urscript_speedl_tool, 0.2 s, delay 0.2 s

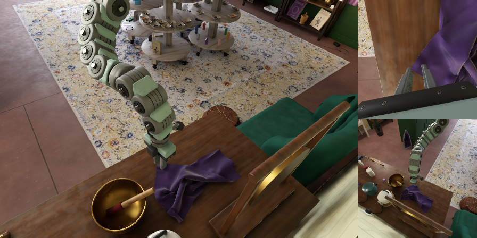R -35 743 452, 0 100 0, 72 0 -69, 24. Base. Camera 775, 4 74 68, 100 -5 0

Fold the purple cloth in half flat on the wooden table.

speedl(in_tool([-0.002, 0.002, 0.026, 0.02, 0.01, -0.04]), a=5)
rq_move(199)
set_base([0.000, 0.000, 0.00])
